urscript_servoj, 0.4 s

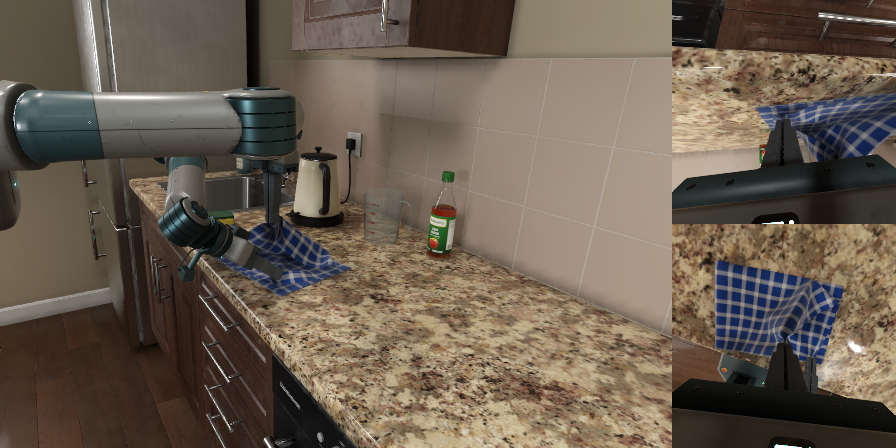R joints 93 31 -91 98 -87 90 53, 621 -139 1048, 0 0 -100, 24 -97 0, 3. L joints 80 -23 -109 83 -142 101 -56, 581 -235 951, 78 14 -61, -21 98 -4, 2. Torso joints 769. Camera 174 -1052 1373, 54 78 -32, 83 -56 4
servoj([1.6268, 0.5450, -1.5853, 1.7099, -1.5231, 1.5787, 0.9260]) # right
rq_move(250) # right
servoj([1.4049, -0.3943, -1.9067, 1.4549, -2.4830, 1.7642, -0.9745]) # left
rq_move(251) # left
set_torso([0.769])

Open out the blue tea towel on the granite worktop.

servoj([1.4109, -0.3933, -1.9022, 1.4585, -2.4783, 1.7687, -0.9758]) # left
rq_move(255) # left
